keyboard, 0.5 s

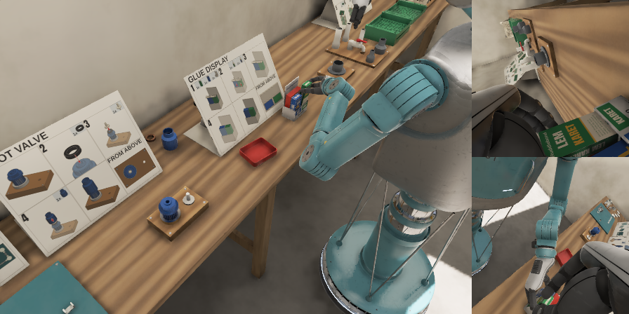R 422 516 1174, 6 99 15, -49 16 -86, 4, tips 15 33 125, 16 60 126, 6 44 75. L 276 748 1128, -70 47 54, -62 -3 -78, 35, tips 15 -21 124, 21 -70 125, 4 -71 124. Base. Camera 1628, 0 71 71, 100 0 0

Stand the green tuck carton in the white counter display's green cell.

L> a6 f7 w1 k1 l4 x15
